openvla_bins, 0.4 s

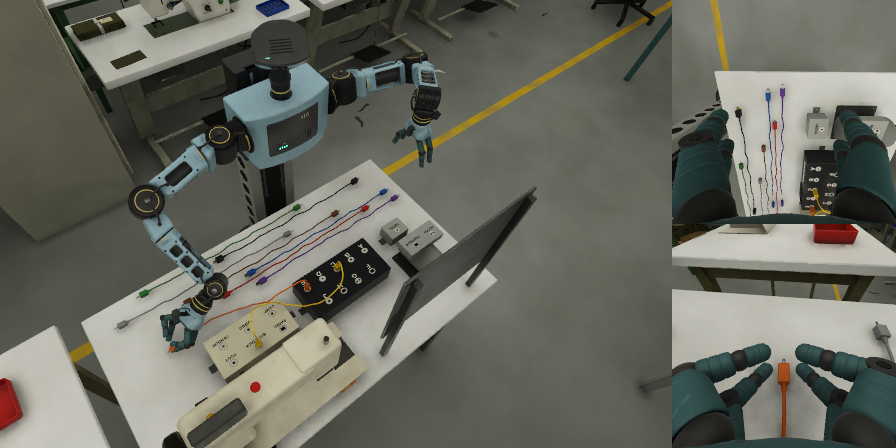R -491 352 1239, -63 77 5, -71 -61 36, 20, tips 19 -19 109, 19 18 108, -19 21 131, -19 -21 131. L 259 -254 1427, -6 55 83, 61 68 -41, 112, tips 19 66 131, 19 -66 131, -19 -66 131, -19 66 131. Base. Camera 1306, 6 -55 -83

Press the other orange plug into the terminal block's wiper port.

128 130 130 128 128 128 47 128 128 128 128 128 128 128 128 128 128 128 128 128 128 128 128 128 128 255 128 128 128 128 128 128 128 128 128 128 128 128 128 128 128
